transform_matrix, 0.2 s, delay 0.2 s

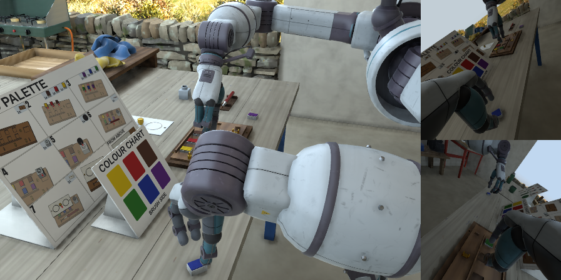R 592 250 76, 0 0 -100, 3 100 0, 15, tips 21 33 153, 23 83 155, 9 54 92. L 486 656 61, 0 0 -100, -70 71 0, 39, tips 21 -28 153, 30 -88 154, 5 -88 154. Base. Camera 315 1128 540, 26 -84 -48, -95 -30 -1
right matrix: -1.000 0.028 0.003 0.592 0.028 1.000 0.003 0.250 -0.003 0.003 -1.000 0.076; gripper: 0.015; thumb: 0.021 0.033 0.153; index: 0.023 0.083 0.155; middle: 0.009 0.054 0.092
left matrix: -0.711 -0.703 -0.001 0.486 -0.703 0.711 0.003 0.656 -0.002 0.003 -1.000 0.061; gripper: 0.039; thumb: 0.021 -0.028 0.153; index: 0.030 -0.088 0.154; middle: 0.005 -0.088 0.154
base: 0.000 0.000 0.000

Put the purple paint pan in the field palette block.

right matrix: -0.998 0.066 -0.002 0.574 0.066 0.998 -0.002 0.175 0.002 -0.003 -1.000 0.076; gripper: 0.019; thumb: 0.021 0.031 0.153; index: 0.023 0.085 0.155; middle: 0.009 0.054 0.093
left matrix: -0.711 -0.703 -0.001 0.486 -0.703 0.711 0.004 0.656 -0.002 0.004 -1.000 0.061; gripper: 0.040; thumb: 0.021 -0.029 0.153
